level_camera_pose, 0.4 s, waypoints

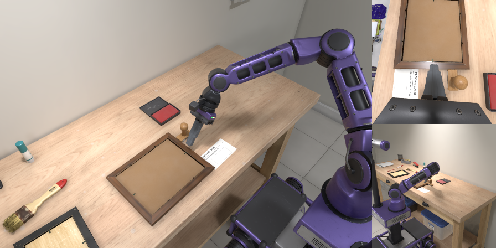R 15 732 626, -37 87 -33, -67 0 75, 0. Camera 780, 0 72 70, 100 0 0
R504683406463587467433500575000

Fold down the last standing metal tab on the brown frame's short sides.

R507690410465588467432501573000
